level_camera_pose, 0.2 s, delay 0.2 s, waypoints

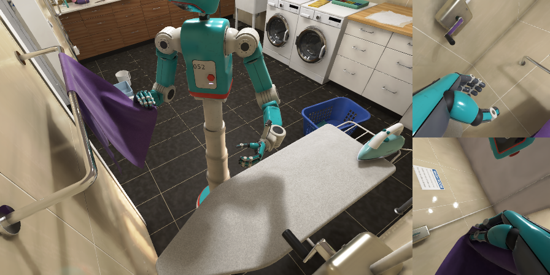R -212 426 569, 57 4 -82, 32 -93 18, 0, tips 10 27 83, 17 34 83, 3 31 84, -8 28 81, -17 30 72. L 57 507 418, -97 -22 -12, -13 0 99, 35, tips 10 -8 82, 14 -54 83, 3 -54 82, -8 -54 80, -19 -56 72. Camera 1771, -6 72 69, 100 9 0
R447607392557504418532407518000t500500500i500500500m500500500r500500500l500500500 L514627355403478488487500599035t500500500i500500500m500500500r500500500l500500500

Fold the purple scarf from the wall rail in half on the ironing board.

R454601390561500421518403514000t501516495i496491496m501495497r500501500 L514627355403478488488500599036t500501500i500500499m500499500
